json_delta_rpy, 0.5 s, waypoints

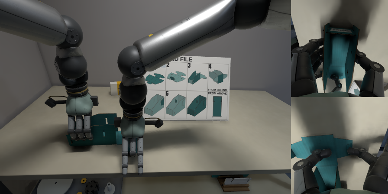R 466 67 5, 3 -1 -100, -97 22 -3, 35, tips 0 -27 129, 23 103 129, 0 25 131, -23 102 129. L 542 220 55, -1 0 -100, 98 -19 -1, 59, tips 0 38 144, 23 -38 147, 0 -38 147, -23 -39 147. Base. Camera 149 141 409, 81 -28 -52, -30 -95 6

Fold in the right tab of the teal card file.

{"right": {"position": {"x": -0.8, "y": 0.3, "z": -4.5}, "grip": 0.31, "thumb": {"thumb_x": 0.0, "thumb_y": -0.1, "thumb_z": 0.1}, "index": {"index_x": 0.0, "index_y": -0.1, "index_z": 0.1}, "middle": {"middle_x": 0.0, "middle_y": 3.4, "middle_z": 1.7}, "ring": {"ring_x": 0.0, "ring_y": -0.4, "ring_z": 0.3}}, "left": {"position": {"x": -1.4, "y": 0.6, "z": -4.1}, "rotation": {"roll": 0.0, "pitch": 0.0, "yaw": -0.3}, "grip": 0.35, "thumb": {"thumb_x": 0.0, "thumb_y": -18.1, "thumb_z": -3.4}, "index": {"index_x": 0.0, "index_y": 12.6, "index_z": -1.7}, "middle": {"middle_x": 0.0, "middle_y": 11.2, "middle_z": -2.0}, "ring": {"ring_x": 0.0, "ring_y": 7.0, "ring_z": -0.5}}, "base": {"forward": 0.0, "left": -0.2, "turn_left": 0.0}}
